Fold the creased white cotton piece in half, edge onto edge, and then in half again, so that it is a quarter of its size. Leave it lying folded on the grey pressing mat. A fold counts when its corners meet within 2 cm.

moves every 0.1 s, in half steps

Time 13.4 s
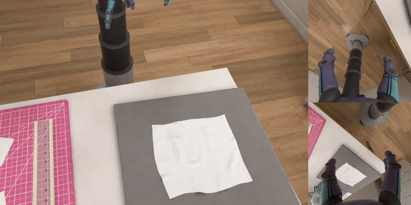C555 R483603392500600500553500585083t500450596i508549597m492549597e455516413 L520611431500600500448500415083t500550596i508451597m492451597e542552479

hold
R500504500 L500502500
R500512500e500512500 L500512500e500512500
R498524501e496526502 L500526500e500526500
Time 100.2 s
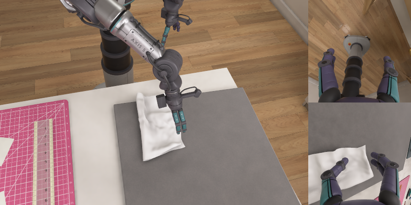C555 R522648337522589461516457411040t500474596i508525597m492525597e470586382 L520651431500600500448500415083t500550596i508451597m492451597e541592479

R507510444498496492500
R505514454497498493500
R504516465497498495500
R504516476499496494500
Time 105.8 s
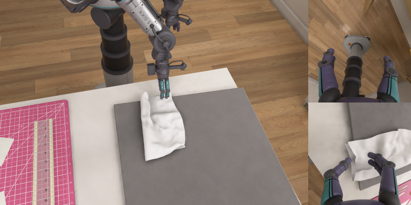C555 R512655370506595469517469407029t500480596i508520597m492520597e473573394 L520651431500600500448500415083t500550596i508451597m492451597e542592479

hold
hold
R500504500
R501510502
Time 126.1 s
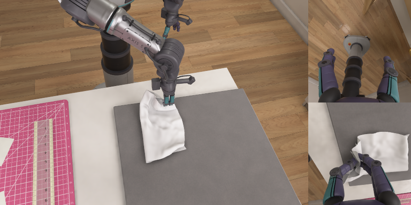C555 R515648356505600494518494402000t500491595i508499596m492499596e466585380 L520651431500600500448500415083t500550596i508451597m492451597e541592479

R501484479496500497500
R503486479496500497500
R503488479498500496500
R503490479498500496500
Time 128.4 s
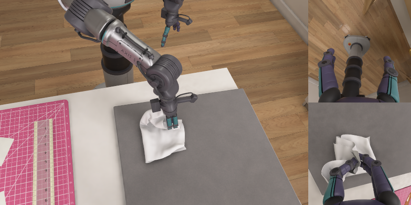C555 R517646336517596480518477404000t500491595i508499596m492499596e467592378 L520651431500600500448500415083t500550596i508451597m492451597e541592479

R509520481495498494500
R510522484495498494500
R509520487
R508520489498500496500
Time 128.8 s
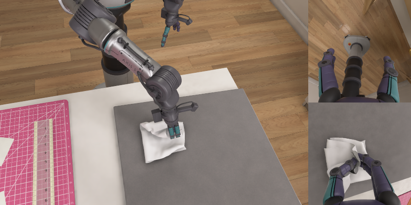C555 R519651332522595477518473405000t500491595i508499596m492499596e469597377 L520651431500600500448500415083t500550596i508451597m492451597e541592479

R507518492498500496500
R506514493
R503508496499500498500
hold
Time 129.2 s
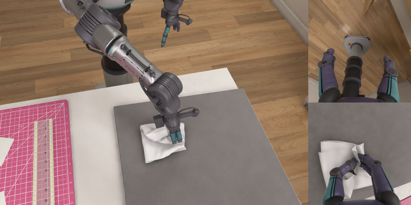C555 R520654330523594477517472405000t500491595i508499596m492499596e471600377 L520651431500600500448500415083t500550596i508451597m492451597e541592479

hold
R500498500
hold
hold
R502504499
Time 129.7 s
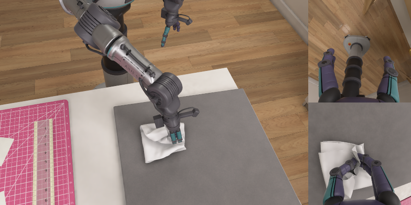C555 R520654330524594477517472405000t500491595i508499596m492499596e471600377 L520651431500600500448500415083t500550596i508451597m492451597e541592479

R504510498
R504512500
R504510500
R504508500
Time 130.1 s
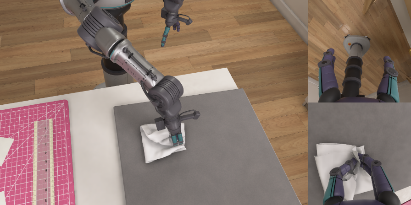C555 R521656330524594477517472405000t500491595i508499596m492499596e472602377 L520651431500600500448500415083t500550596i508451597m492451597e541592479

R503508501
hold
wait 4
Rt500518490i500486491m500487492
R499500498t500510495i500495496m500496497
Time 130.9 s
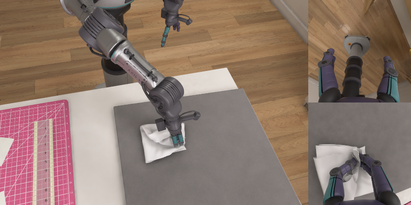C555 R522657330524594477517472405000t500491595i508499596m492499596e473603377 L520651431500600500448500415083t500550596i508451597m492451597e541592479

R500498496t500495500i500512501m500513501
R500498496t500484501i500524501m500525501
R500496496t500481501i500526500m500526500
R500494496t500486501i500518500m500518500
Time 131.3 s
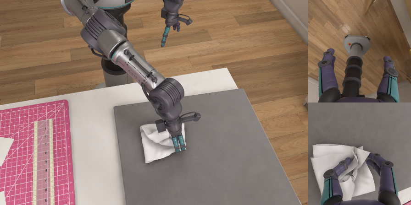C555 R522657329524594477517472405032t500477596i508520597m492521597e473604377 L520651431500600500448500415083t500550596i508451597m492451597e541592479

R500494496t500494500i500508499m500508499
R503496496m500502500
R501496497
R499496498
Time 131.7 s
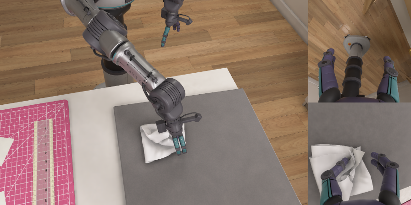C555 R522656328524594477517472405040t500474596i508525596m492525597e475605378 L520651431500600500448500415083t500550596i508451597m492451597e541592479

R499496498
hold
hold
hold
R501486502496500502500
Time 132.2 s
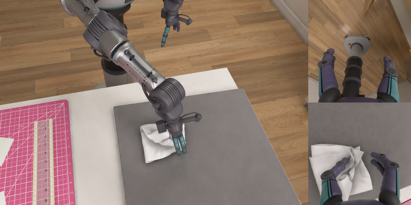C555 R522656328524594477517472405040t500474596i508525596m492525597e475606378 L520651431500600500448500415083t500550596i508451597m492451597e541592479

R502474504495500503500
R499470507493502503500
R498468510491502504500
R495468513491502504500
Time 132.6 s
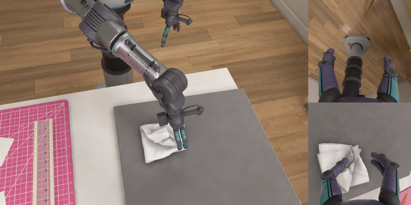C555 R522649329521593471517467407040t500474596i508525596m492525597e473599379 L520651431500600500448500415083t500550596i508451597m492451597e541592479

R494470516491504504500
R492474517491504504500
R491478518489502505500e484466508
R488482521489502505500e484466508
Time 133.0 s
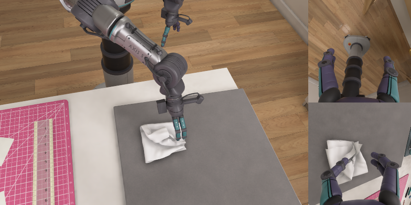C555 R520644332517592464516461409040t500474596i508525596m492525597e470590380 L520651431500600500448500415083t500550596i508451597m492451597e541592479

R487488524489504505500
R487494524490504507500
R489496523491502504500
R486498522491502504500
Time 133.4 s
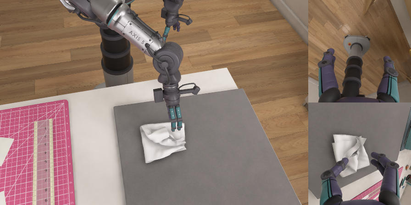C555 R517642337513589456516454412040t500474596i508525596m492525597e468583383 L520651431500600500448500415083t500550596i508451597m492451597e541592479

R484502523491502504500
R488502521493502503500
R492502515495502503500
R494502507
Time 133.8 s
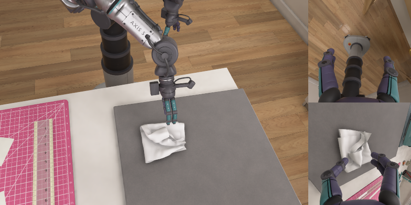C555 R514642342510587451516450415040t500474596i508525596m492525597e468578387 L520651431500600500448500415083t500550596i508451597m492451597e541592479

hold
hold
R500502496503500501500t500502500i500498500m500498500
R499504489508500503500t500505500i500495500m500495500
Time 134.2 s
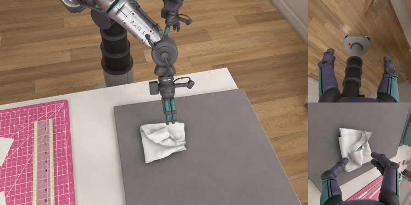C555 R514643341509587451516450415039t500474596i508525596m492525597e468578387 L520651431500600500448500415083t500550596i508451597m492451597e541592479

R499504483510500502500t500508500i500492500m500492500
R498506481512500501500t500508500i500492500m500492500
R496508482512500503500t500506498i500496499m500495499
R493510481514500502500t500501500i500500501m500499500
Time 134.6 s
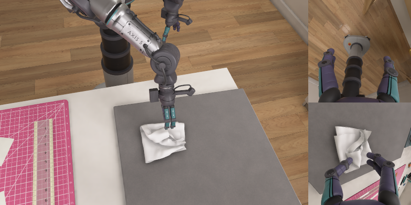C555 R514644338507591459517458411023t500483596i508517596m492517597e468583383 L520651431500600500448500415083t500550596i508451597m492451597e541592479

R494512483514500502500t500502500i500498500m500497500
R498514486515500504500t500503500m500497500
R499514489514500502500t500512496i500491497m500491497
R500514491512500501500t500501500i500498500m500499500
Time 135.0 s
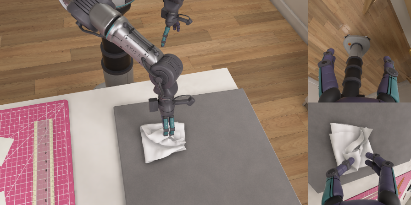C555 R513647334506595470517469406015t500487595i508514596m492513596e469590380 L520651431500600500448500415083t500550596i508451597m492451597e541592479

R498514492510500502500t500503500i500497500m500497500
R497512495508500503500t500496502i500501501m500503501
R499506498504500500500i500501501m500502501
R500502500502500499500
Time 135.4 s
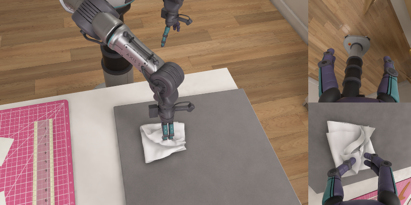C555 R513650333505597476518475405014t500487595i508513596m492513596e470594379 L520651431500600500448500415083t500550596i508451597m492451597e541592479

hold
hold
R500502500503500501500
R501506497
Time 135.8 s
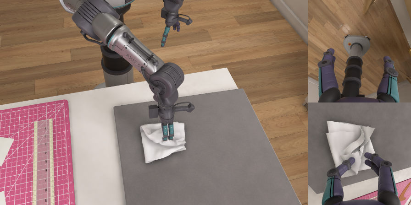C555 R513650333504597477518476404016t500486596i508514597m492514597e471595379 L520651431500600500448500415083t500550596i508451597m492451597e541592479

R501510497504500500500
R500510500507500501500
R500512500507500501500
R502512499505500502500
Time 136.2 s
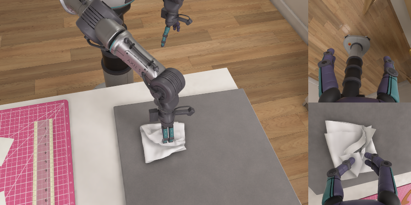C555 R513653333504598481518481403016t500486596i508514597m492514597e472599378 L520651431500600500448500415083t500550596i508451597m492451597e541592479

R501510497505500502500
R499508498504500500500
hold
R500500500
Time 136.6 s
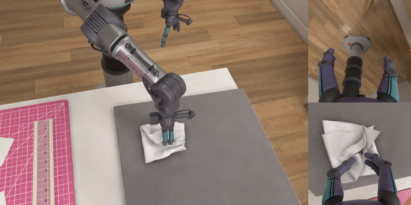C555 R513655333503599484518484403016t500486596i508514597m492514597e474602378 L520651431500600500448500415083t500550596i508451597m492451597e541592479

hold
hold
R500502500496502500500
R499504498493504499500
R497504495492510497500
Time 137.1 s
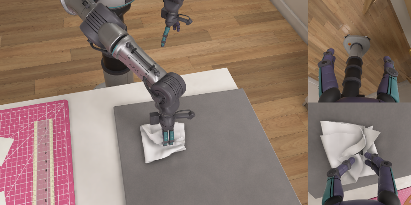C555 R513655332503598481516481403016t500486596i508514597m492514597e474601378 L520651431500600500448500415083t500550596i508451597m492451597e541592479

R496504491493516494500
R497502488492522493500
R498498486492526493500
R497496484491528491500
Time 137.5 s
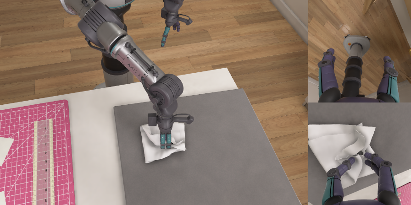C555 R513656330504597475500475403016t500486596i508514597m492514597e473600378 L520651431500600500448500415083t500550596i508451597m492451597e541592479

R492498484491528491500
R491500486493528490500
R492500488493526490500
R493498490494522492500
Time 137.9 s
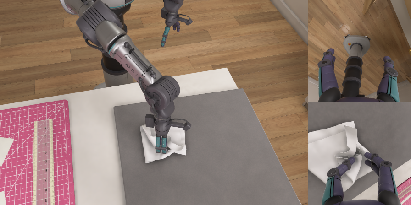C555 R511656326506595468477470407016t500486596i508514597m492514597e472599378 L520651431500600500448500415083t500550596i508451597m492451597e541592479

R494498492497518493500
R496500495
hold
hold
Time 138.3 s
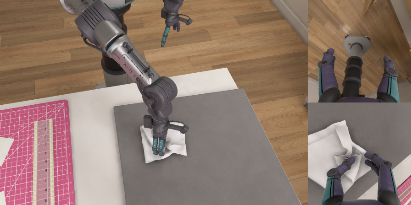C555 R510656325506594466469470410016t500486596i508514597m492514597e472598378 L520651431500600500448500415083t500550596i508451597m492451597e541592479

hold
R496500497499508498500
R493500494500516496500
R491502491500520491500
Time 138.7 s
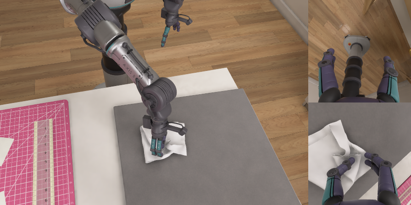C555 R510656324506594466461471413016t500486596i508514597m492514597e471598378 L520651431500600500448500415083t500550596i508451597m492451597e541592479

R488504488499524489500
R483502488499526489500
R483500488499528489500e486502493
R482500491499530489500
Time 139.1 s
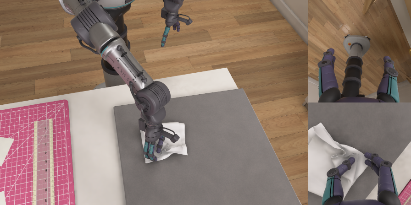C555 R506656321506593464442474423016t500486596i508514597m492514597e469599377 L520651431500600500448500415083t500550596i508451597m492451597e541592479

R483502492501530488500
R484500494499526489500
R487500495498520492500
R490500498499514494500
